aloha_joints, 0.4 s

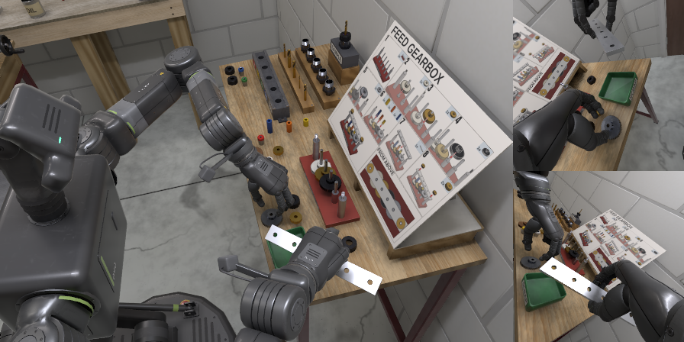R joints 106 59 -82 118 -96 43 -162, 507 -107 138, 25 28 -93, 62 69 37, 26, tips 16 25 124, 24 66 126, 6 67 125, -10 43 56, -22 42 51. L joints 105 48 -86 127 72 -69 49, 440 89 56, 0 0 -100, -82 57 0, 31, tips 15 -24 124, 24 -70 125, 6 -70 125, -10 -40 66, -21 -39 59. Torso joints 186. Base. Camera 404 -448 782, 2 67 -74, 98 -14 -10
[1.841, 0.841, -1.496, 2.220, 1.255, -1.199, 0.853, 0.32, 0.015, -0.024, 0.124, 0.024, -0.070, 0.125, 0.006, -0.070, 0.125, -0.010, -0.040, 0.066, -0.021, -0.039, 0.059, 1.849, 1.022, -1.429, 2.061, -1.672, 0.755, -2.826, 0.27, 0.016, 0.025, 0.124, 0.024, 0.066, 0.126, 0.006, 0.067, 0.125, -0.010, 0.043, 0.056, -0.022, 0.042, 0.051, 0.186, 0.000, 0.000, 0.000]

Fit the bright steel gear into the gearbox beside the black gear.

[1.830, 0.842, -1.501, 2.224, 1.239, -1.193, 0.858, 0.32, 0.015, -0.023, 0.124, 0.024, -0.070, 0.125, 0.006, -0.070, 0.125, -0.010, -0.041, 0.065, -0.021, -0.039, 0.059, 1.849, 1.022, -1.429, 2.060, -1.671, 0.756, -2.826, 0.12, 0.019, 0.050, 0.116, 0.022, 0.053, 0.122, 0.006, 0.056, 0.121, -0.010, 0.043, 0.056, -0.021, 0.042, 0.051, 0.186, 0.000, 0.000, 0.000]
